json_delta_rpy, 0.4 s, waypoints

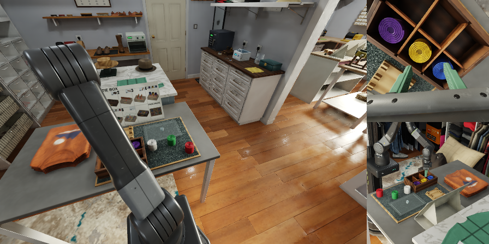R 536 168 137, 0 0 -100, -70 71 0, 60. Base. Camera -88 -27 728, 72 -25 -64, -33 -94 0

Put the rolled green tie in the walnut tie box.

{"arm": {"position": {"x": -2.8, "y": -107.4, "z": 1.1}, "rotation": {"roll": 0.0, "pitch": 0.1, "yaw": -0.4}, "grip": 0.60}}
